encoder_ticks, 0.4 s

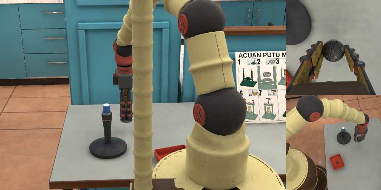R joints -24 28 32 79 -1 40 -65, 605 254 85, 1 -1 -100, 100 0 1, 50. Torso joints 247. Camera -925 199 855, 91 -1 -41, -1 -100 0
1775,2362,2417,2947,2040,2507,1304,50,247

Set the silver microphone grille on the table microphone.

1774,2322,2395,2959,2041,2559,1304,41,247
